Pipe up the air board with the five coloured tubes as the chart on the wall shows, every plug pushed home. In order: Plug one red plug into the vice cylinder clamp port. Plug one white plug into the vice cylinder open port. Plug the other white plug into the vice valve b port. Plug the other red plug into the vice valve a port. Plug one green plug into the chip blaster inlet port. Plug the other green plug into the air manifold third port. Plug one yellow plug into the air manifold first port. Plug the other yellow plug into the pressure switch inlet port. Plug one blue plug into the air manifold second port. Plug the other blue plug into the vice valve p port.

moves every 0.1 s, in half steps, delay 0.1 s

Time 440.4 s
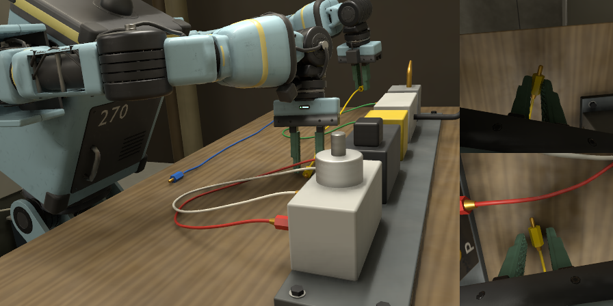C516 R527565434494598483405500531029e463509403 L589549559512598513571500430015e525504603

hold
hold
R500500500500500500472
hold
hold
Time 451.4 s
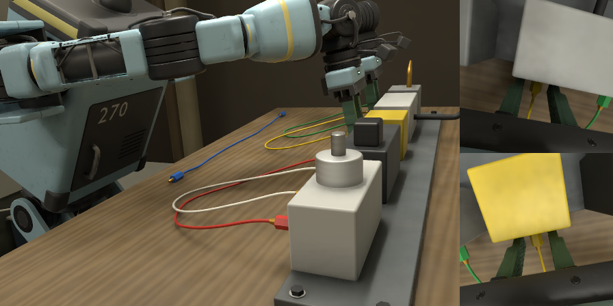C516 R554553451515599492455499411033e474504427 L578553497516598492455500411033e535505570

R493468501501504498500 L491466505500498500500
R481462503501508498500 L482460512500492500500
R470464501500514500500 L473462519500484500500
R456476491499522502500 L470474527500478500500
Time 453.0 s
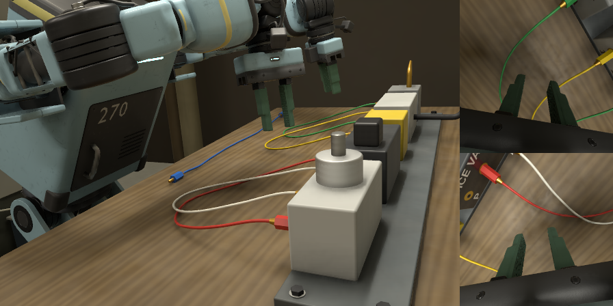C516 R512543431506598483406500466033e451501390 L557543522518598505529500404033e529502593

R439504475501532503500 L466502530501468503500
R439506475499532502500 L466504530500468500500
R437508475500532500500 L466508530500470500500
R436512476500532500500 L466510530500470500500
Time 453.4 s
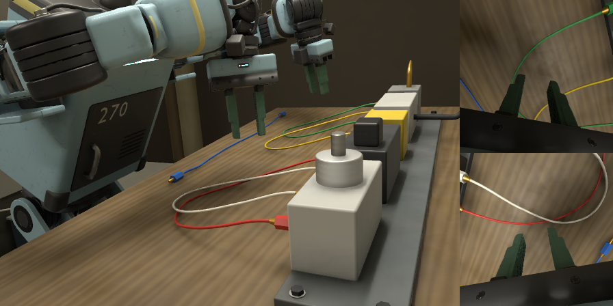C516 R498544426502599483401500490033e442503383 L550544528515598509551500414033e527503598

R436512476499530502500 L465512529500468500500
R436514476499530502500 L465514529500468500500
R435516478502532501500 L464516531501468503500
R435516480502532501500 L462518530501470503500
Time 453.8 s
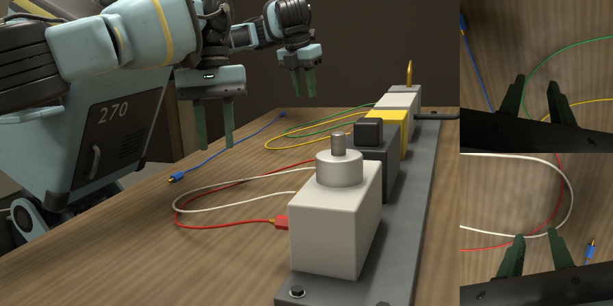C516 R484547421498599483401500513033e431505376 L542547535513598513570500429033e525504604

R438516482500530500500 L461518527500470500500
R444516484499528502500 L462518524500472500500
R450516486499524502500 L468516521500476500500
R460514488500518500500 L474514516500482500500
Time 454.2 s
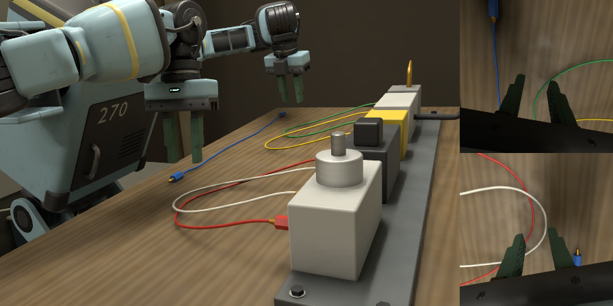C516 R472551417494598484406500534033e421507372 L534550540510598515583500445033e522506609

R469510492500514500500 L480510513500486500500
R479506494500510500500 L485506509500490500500
R487504495499506502500 L493504506499494502500
R494502498
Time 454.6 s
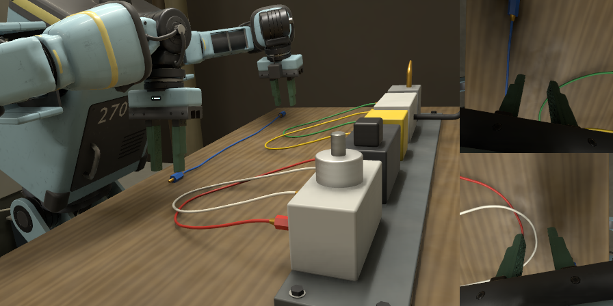C516 R467552415493598484409500541033e416508370 L531552542509598515587500451033e520507611

hold
hold
hold
B499502500
B496508500
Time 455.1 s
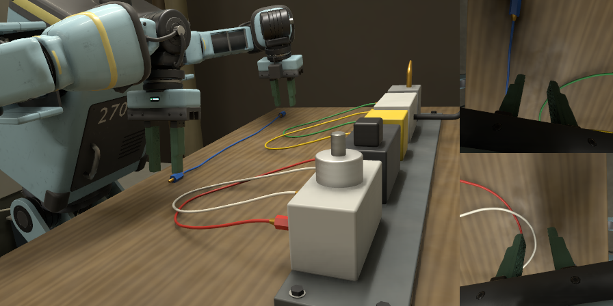C516 R467553416492598484409500541033e416508371 L531552543508598515588500452033e520507611

B492515500
B489523500
B486528500
B484531500
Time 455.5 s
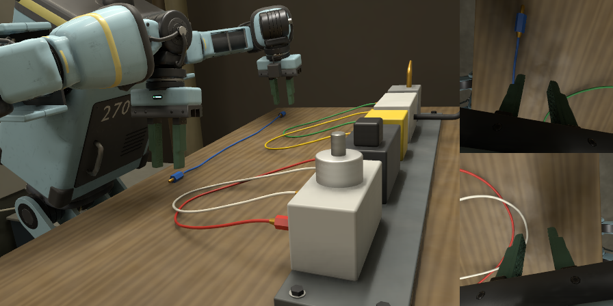C516 R467553424492598484409500541033e416508377 L531552551508598515587500452033e520507617

B484531500
L498500499 B485529500
B487525500
B491519501
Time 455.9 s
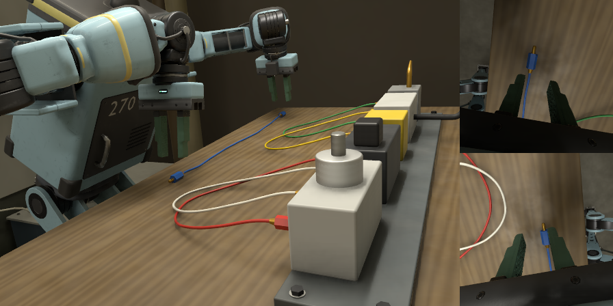C516 R467552440492598484409500541033e416508395 L531552567508599515587500452033e520507635

B495512501
hold
hold
hold
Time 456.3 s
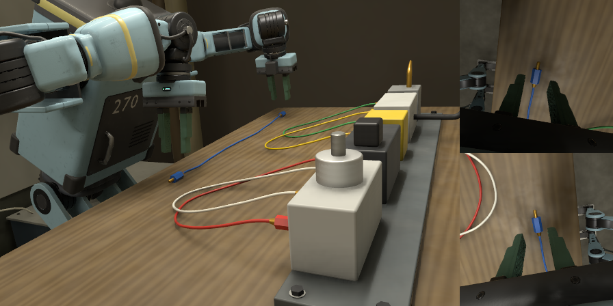C516 R467552444492598484409500541033e417508398 L531552571508599515588500452033e520507639

hold
hold
hold
hold
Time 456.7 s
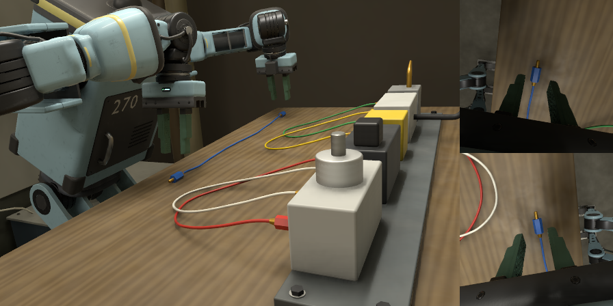C516 R467552443492598484409500541033e417508398 L531552570508599515588500452033e520507638

R498506499500500500496 L500506500500500500496
R498514499e496496499 L500512500
R498522499500502500500 L500520500500498500500
R498524499500504500500e494498500 L500524500
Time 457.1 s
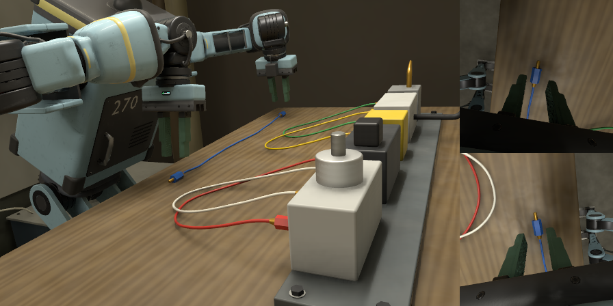C516 R467555443492598484409500542029e416508398 L531555570508598515588500452029e520508639

R501526498 L500528500500498500500
R501528498500502500500 L500530500500498500500
R498532499500502500500 L500534500500496500500
R498526499501504498500 L501526496
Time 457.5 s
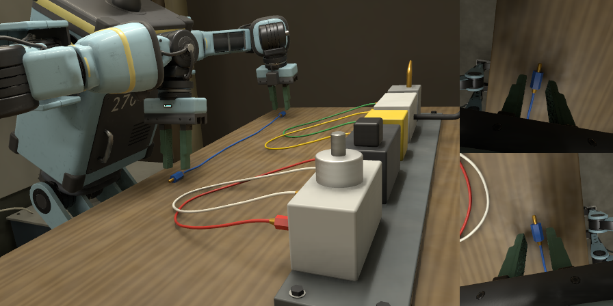C516 R467561443492598484410499543029e415509398 L531560570508598516589500453029e520509639

R498522499 L501522498
R500516500 L500516500
R500508500
L500502500
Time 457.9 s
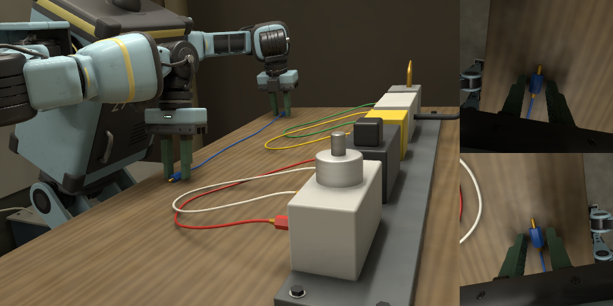C516 R466565443492598485410500545029e415512398 L531565570508598515589500454029e520511639

hold
R500500500
R500500500500500500472 L500500500500498500472
hold
hold
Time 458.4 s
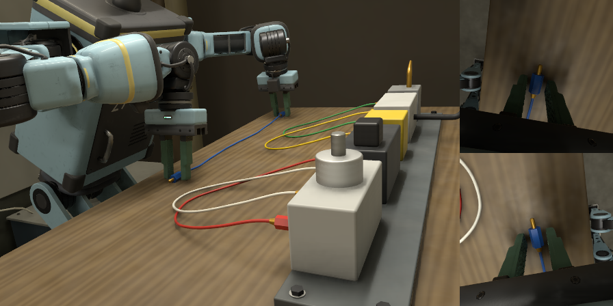C516 R466565443492598485410500545020e415512398 L531565570508598515589500455016e520511639

hold
hold
hold
R500496500 L500496500
R502492501 L499492502500502500500
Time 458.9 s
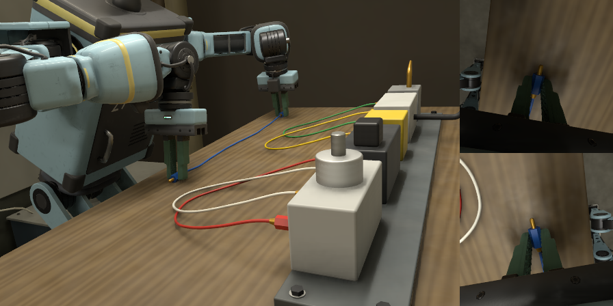C516 R466565443492598485410500545015e415512398 L531564570508598515589500455015e520511639

R502484501500498500500 L501486503
R500478500 L502478501500502500500
R500470500500496500500 L501468498500504500500
R502462501499492502500 L500462496500508500500
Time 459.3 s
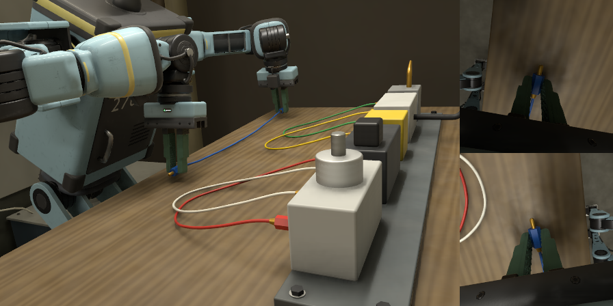C516 R466560443492599485410500543015e415510398 L531560570508599515588500453015e520509639

R506454500499486502500 L500456489502514501500
R510452502500482500500e507464503 L500452485502518501500
R515454500500478500500e507456503 L503452475500522500500
R520460497500474500500 L509458467500528500500
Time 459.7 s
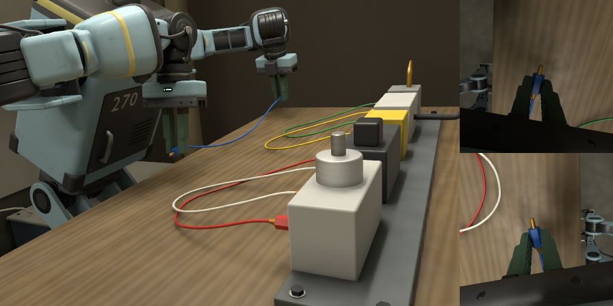C516 R469550443494598483405500531015e417503398 L531550567510598514581500442015e522506635

R528468494500472500500 L515466458500530500500
R538472492500470500500 L519470452500530500500
R543480489500470500500 L523478449500530500500
R544484488500470500500 L521484448500530500500
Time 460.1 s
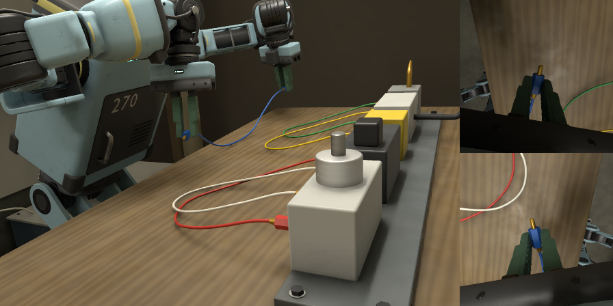C516 R476544441498598483400499509015e420500400 L535543557513598512566500425015e527504626

R544488488500470500500 L521490448498530499500
R544490488500472500500 L522494446498530499500
R545494490500472500500 L522496446500530500500
R544496492500470500500 L522498444500530500500
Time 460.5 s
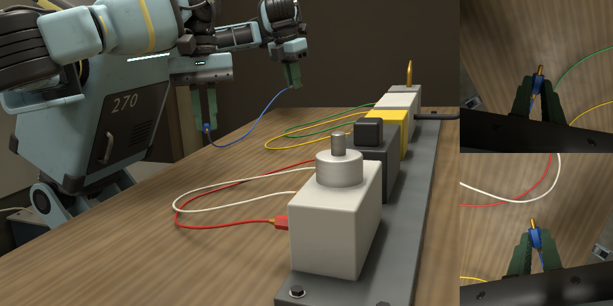C516 R486542439501598483401499487015e425500401 L540541545515599509548500412015e531503616

R542500491499470497500 L522500444498530499500
R542502491499470497500 L521502444499530497500
R542502491500472500500 L520502445501530498500
R543502494500472500500 L521502444500530500500
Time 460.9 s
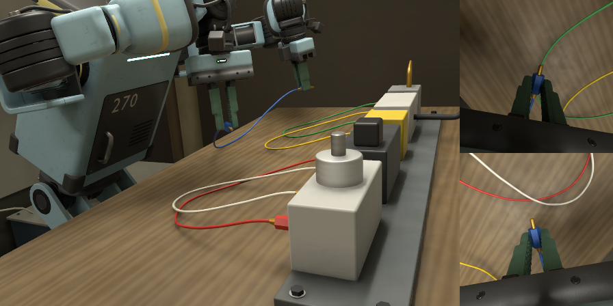C516 R495542437505598483406499466015e429500403 L544542533517598505526500404015e533503606

R545502496500470500500 L523502443500530500500
R545502496500470500500 L523502443498530499500
R545502495500472500500 L519502443498530499500
R545502495500472500500 L518500440498530499500
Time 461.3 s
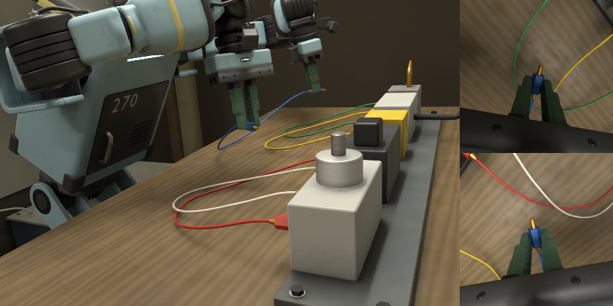C516 R505542436508599485416499446015e434501406 L549542520517599501504500400015e535504596

R548504493501470498500 L522502440500530500500
R549504492501470498500 L524504441500528500500
R551506492500470500500 L523508443500528500500
R551508490498472499500e523470518 L524512445499528497500e493466458
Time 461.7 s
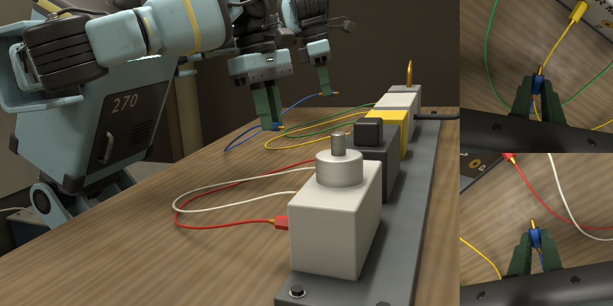C516 R515543434511599488430499428015e440502409 L554543507516599497482500402015e535504584

R554518489498472499500 L526518446499526497500
R552520489501472498500 L528518447498524499500
R550532488500476500500 L526530452500522500500
R548528487500480500500 L528526457498518499500
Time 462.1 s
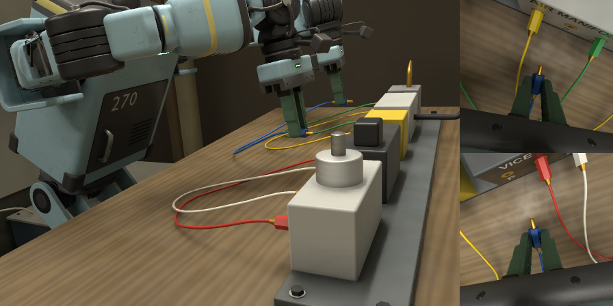C516 R527548432514599490446499416015e446501413 L560548496516599494464500407015e533502574

R541524490500484500500 L526524467498514499500
R532520489501488498500 L524520473498510499500
R526516489 L521518480501508498500
R519514490500496500500 L518516488
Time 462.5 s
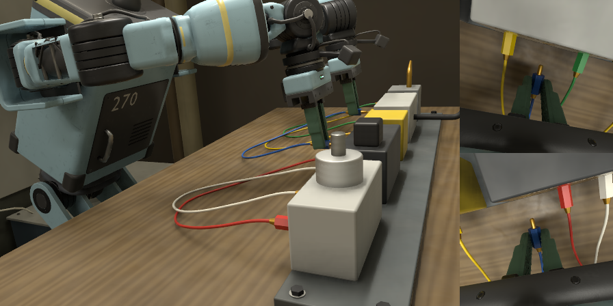C516 R534553430515599492454499411015e451504417 L565552490516598492456500410015e531504567

R513510494 L514510493500502500500
R510506497 L506506496
R504502500499500497500 L503502499
hold
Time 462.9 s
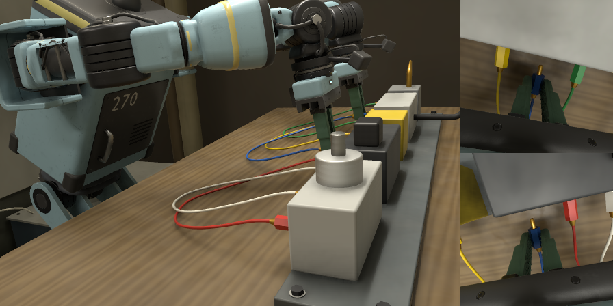C516 R536554429515599492455499411015e452504419 L567554489516598492455500411015e531505565

R498500499500500500500
hold
R500500500 L500500500
R504500500
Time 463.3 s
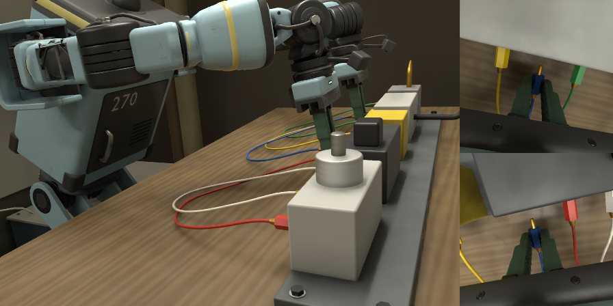C516 R536554429515599492455499411015e452504418 L567554489516598492455500411015e531505565

R508500497
R510500497
R510500497
R509500495
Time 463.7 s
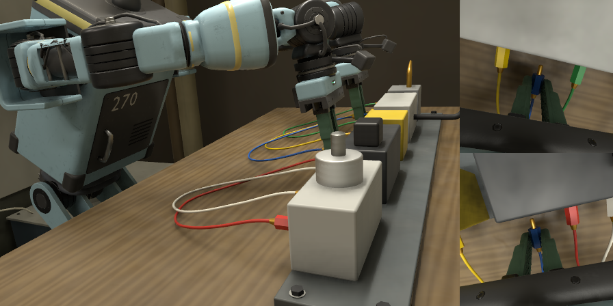C516 R538554428515599492455499411015e454505420 L567554489516598492455500411015e531505565

R507498494
R506498496
R508500497
R508500497
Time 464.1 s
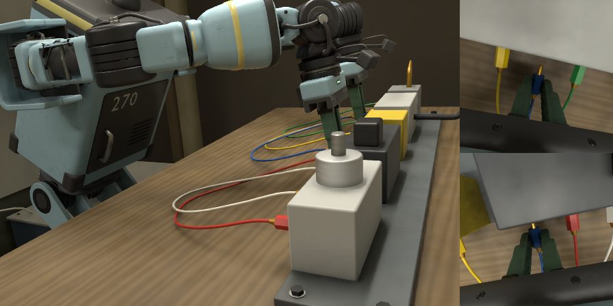C516 R540554427515599492455499411015e455505421 L567554489516598492455500411015e531505565

R509500495
R510500496
R511500494
R510500496
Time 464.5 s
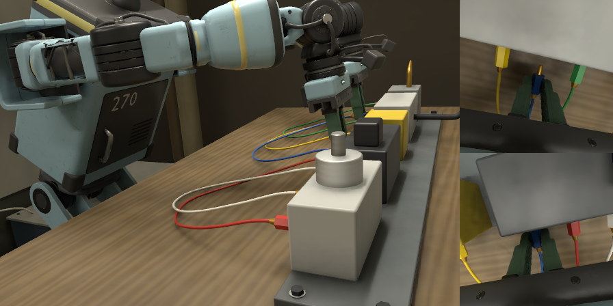C516 R541554427514599492455499411015e457505423 L567554489516598492455500411015e531505565

R511500494
R512500492
R512500492
hold
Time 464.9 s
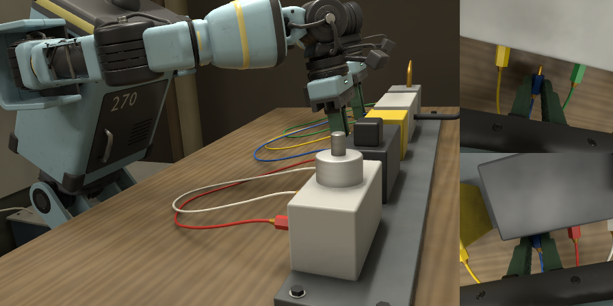C516 R542554426514599492455499411015e458505424 L567554489516598492455500411015e531505565

hold
R503500497
R501500498
R500500500
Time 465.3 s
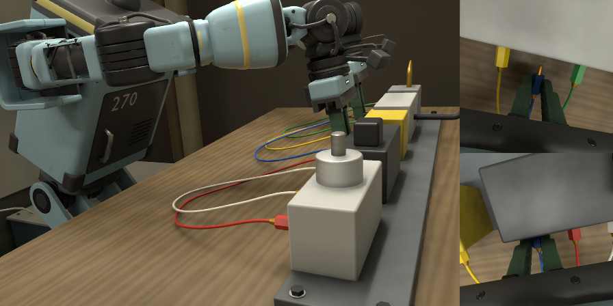C516 R542554426514599492455499411015e458505424 L567554489516598492455500411015e531505565

R497500501
hold
hold
R497500501500500500518
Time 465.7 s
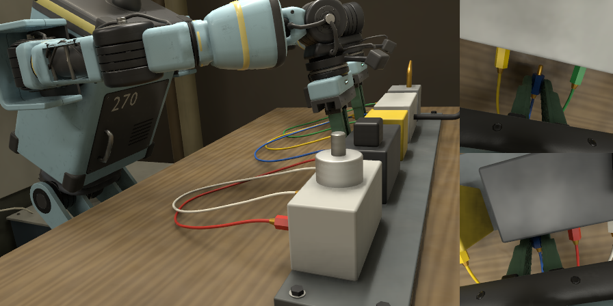C516 R542554426515598492455499411015e457505423 L567554489515598492455500411015e531505565

hold
hold
hold
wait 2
L503498497
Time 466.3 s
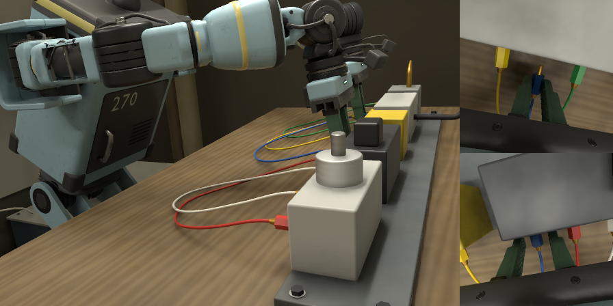C516 R542554426515598492455499411033e457505423 L567554489516598492455500411015e531505565

L506498496
L507498494
L509500495
L509500495
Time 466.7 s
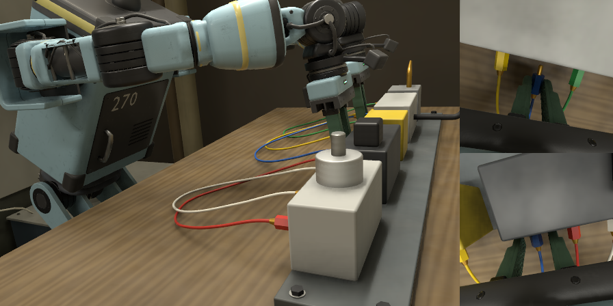C516 R542554426515598492455499411033e457505423 L568554488515599492455500411015e530505563

L509500495
L509500495
L506500496
L506500496
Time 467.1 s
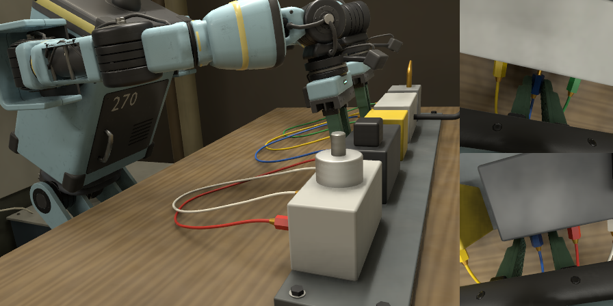C516 R542554426515598492455499411033e457505423 L570554487515599492455500411015e529505561

L509498495
L509500493
L511500494
L511498494
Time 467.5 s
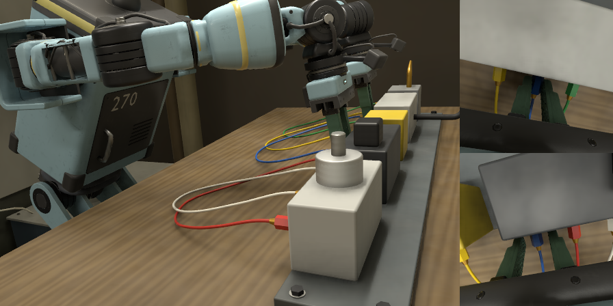C516 R542554426515598491455499411033e457505423 L571554487515599493455500411015e528505560

L511498494
R503500499 L512500492
L514500493
L511500494
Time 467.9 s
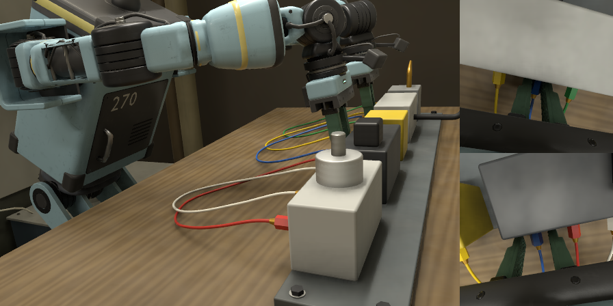C516 R542554426515598491455499411033e457505423 L572554486514599493455500411015e527505557

hold
L504500495
L501500496
L499500497
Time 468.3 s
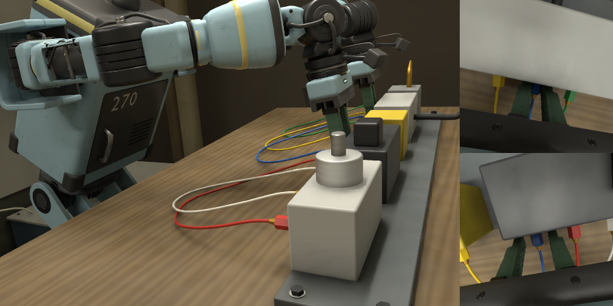C516 R542554426515598491455499411033e457505423 L573554486515599493455500411015e527505557

L498500499
hold
hold
L496500499500502500518
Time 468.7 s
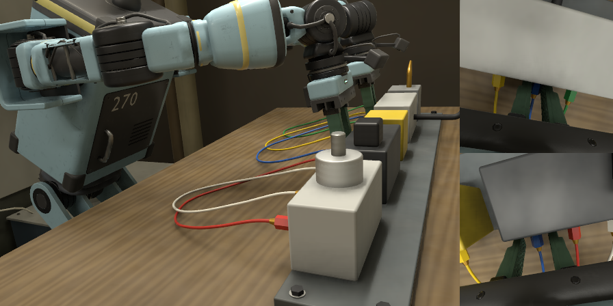C516 R542554426515598492455499411033e457505423 L573554486516598492455500411015e528505558

hold
hold
hold
hold
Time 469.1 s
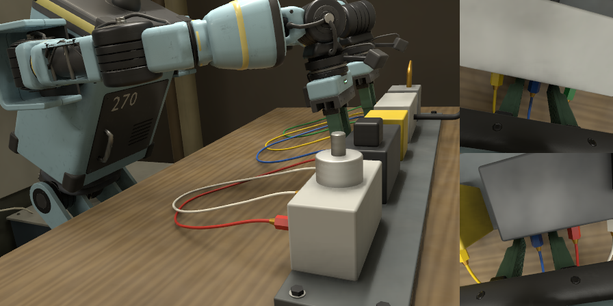C516 R542554426515598492455499411033e457505423 L572554486516598492454500411033e528505558

hold
hold
R497488501 L499490502
R496472500 L497476503498498499500
R484452502499500497500 L491460505
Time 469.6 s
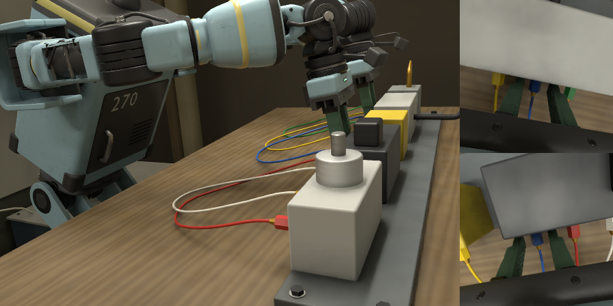C516 R541551426515598492455499411033e456503423 L572552486516598492455500411033e528504559

R471440501496498494500 L485450511499500497500
R452442491494496489500 L475450518497502492500
R437458479493496484500e424482437 L467458523494502487500
R431472468492496484500 L462466530492504484500
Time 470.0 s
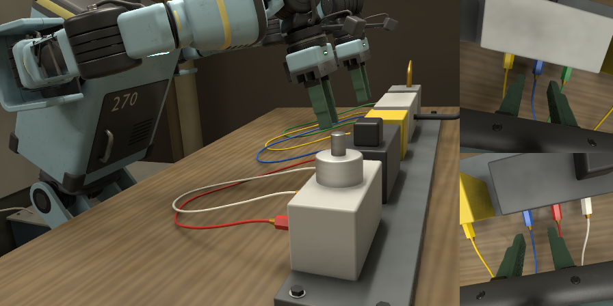C516 R532540424523596488457499410033e445499413 L567542490522597489454500411033e531500568

R430478461492494484500 L461472534490506483500
R430484461494494483500 L462480536490506483500
R430486461494496483500 L463484533490506483500e508492566
R431490462493496484500 L462486530490506483500
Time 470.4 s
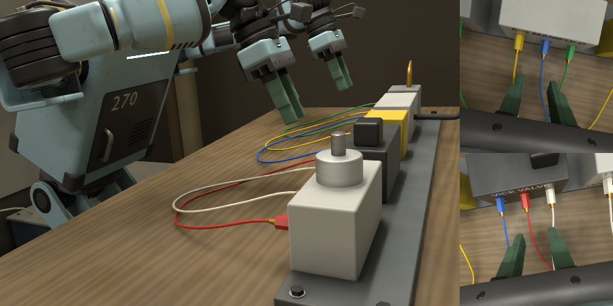C516 R517536416537592483460499408033e424500401 L558537497534592480451500413033e534499584

R437492464493494484500 L464486531490506483500
R453496472494496487500 L473490524492504488500
R470496479497498492500 L485494516495502491500
R487498488 L495498507
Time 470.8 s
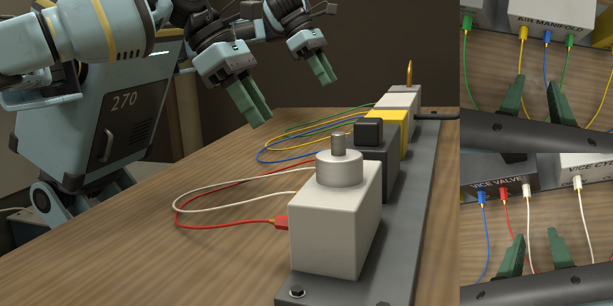C516 R506535410546587481463499407033e409502397 L552534502543586473448500415033e534498593

R497500497
L500502500
hold
hold
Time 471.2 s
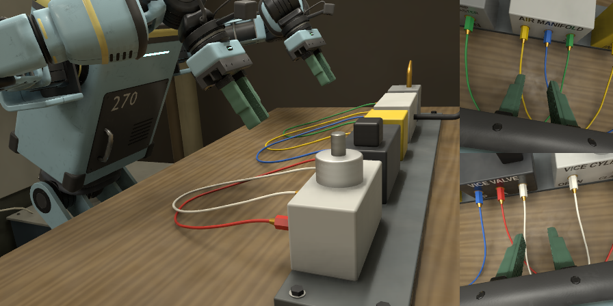C516 R506535409546587481463499407033e408502397 L552534502543586473448500415033e534498593

hold
hold
hold
hold
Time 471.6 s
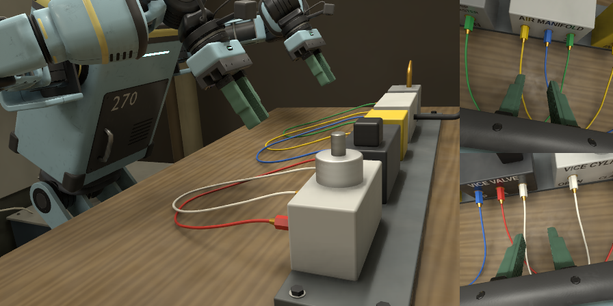C516 R506535409546587481463499407033e408502397 L552534502543586474448500415033e534498593

hold
hold
hold
hold
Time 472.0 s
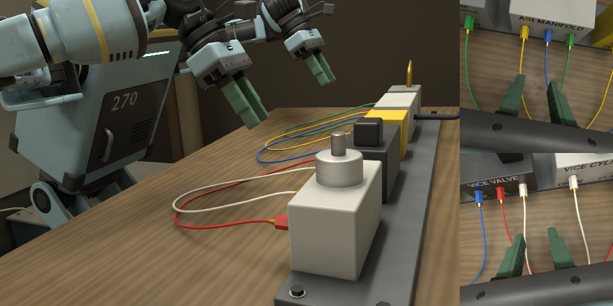C516 R506535409546587481463499407033e408502397 L552534502543586474448500415033e534498593

done
